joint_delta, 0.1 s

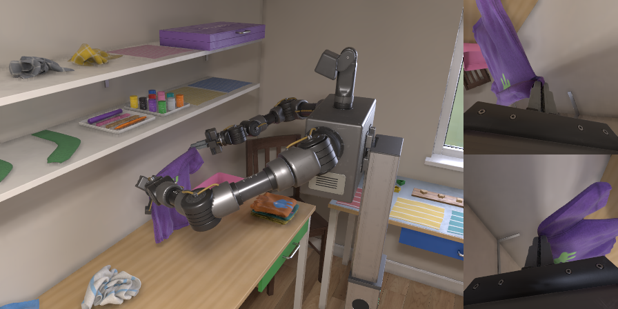R joints 74 39 -95 100 1 -42 -4, 715 -143 441, 88 35 -31, -29 -11 -95, 3. L joints 62 42 -73 80 -17 1 33, 738 200 391, 68 -63 -37, 72 45 53, 4. Torso joints 943. Base. Camera -166 1439 1152, 37 -85 -38, -91 -41 2

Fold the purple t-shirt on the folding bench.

R492470496407538563478501 L505440489370532571473496 T501 B500500500
